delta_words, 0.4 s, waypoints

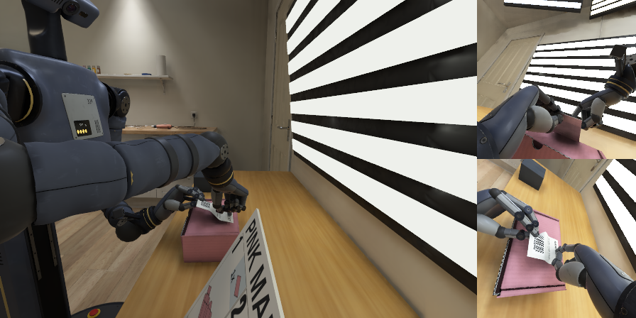R -33 281 522, -4 100 -8, 41 9 91, 0, tips 33 78 95, 28 110 122, 5 41 64, -10 38 58, -22 37 54. L -105 255 592, 97 0 -25, -17 74 -65, 0, tips 16 -43 124, 21 -50 125, 4 -51 124, -12 -50 121, -28 -49 109. Base. Camera 376, 0 22 98, 100 -2 0

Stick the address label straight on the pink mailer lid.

R down 2 cw 1t500499500i500501499m500500500r500499501l500500500 L right 1 down 1 cw 1t502492497i500507497m500502499r500500500l500499500 B500500501
